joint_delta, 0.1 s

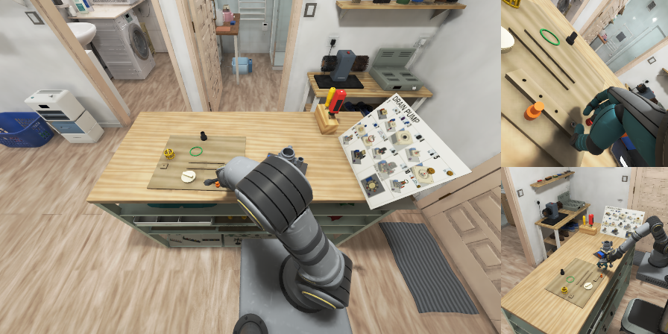R joints -65 27 -26 120 -69 17 110, 437 239 40, 5 0 -100, 100 -4 5, 10, tips 15 23 91, 15 55 92, 6 37 62. Torso joints 592. Base. Head 0 53. Camera 14 160 675, 60 0 -80, 0 -100 0

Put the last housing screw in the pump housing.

R494508494500491495515501t500500500i500500500m500500500 B500500500 E501500
